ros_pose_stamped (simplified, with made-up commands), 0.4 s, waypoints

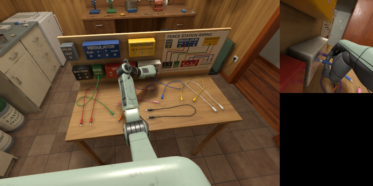R 201 759 99, 31 42 -85, 94 0 34, 0, tips 22 43 128, 25 67 130, 8 54 76, -13 51 68. Base. Head 83 48. Camera 40 78 682, 8 66 -74, 99 -12 0
pose: {position: {x: 0.2009, y: 0.7586, z: 0.0991}, orientation: {x: -0.652, y: -0.708, z: -0.270, w: 0.032}}
gripper: {position: 0.0000}
thumb: {thumb_x: 0.0216, thumb_y: 0.0426, thumb_z: 0.1278}
index: {index_x: 0.0246, index_y: 0.0674, index_z: 0.1299}
middle: {middle_x: 0.0085, middle_y: 0.0536, middle_z: 0.0763}
ring: {ring_x: -0.0133, ring_y: 0.0505, ring_z: 0.0684}
base: {forward: 0.0000, left: 0.0000, turn_left: 0.000}
head: {pan: 1.452, tilt: 0.839}

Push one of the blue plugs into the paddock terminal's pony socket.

pose: {position: {x: 0.2005, y: 0.7657, z: 0.0985}, orientation: {x: -0.651, y: -0.708, z: -0.270, w: 0.031}}
thumb: {thumb_x: 0.0245, thumb_y: 0.0561, thumb_z: 0.1207}
index: {index_x: 0.0276, index_y: 0.0534, index_z: 0.1217}
middle: {middle_x: 0.0085, middle_y: 0.0531, middle_z: 0.0768}
ring: {ring_x: -0.0133, ring_y: 0.0506, ring_z: 0.0682}
